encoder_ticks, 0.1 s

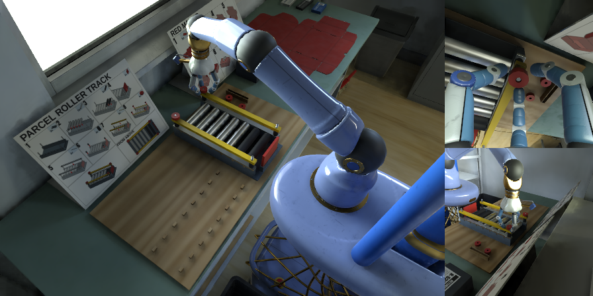R joints -3 58 -33 62 29 68 70, 643 -138 122, -1 -1 -100, -14 -99 1, 38, tips 0 -27 147, 23 13 147, -24 14 147. Torso joints 519. Base. Camera 78 549 900, 35 -50 -79, -82 -57 0
2016,2712,1675,2754,2383,2816,2839,38,0,-27,147,23,13,147,-24,14,147,519,0,0,2048

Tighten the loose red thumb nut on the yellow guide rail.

2048,2697,1744,2754,2318,2805,2535,38,0,-26,147,23,14,147,-23,14,146,519,0,0,2048
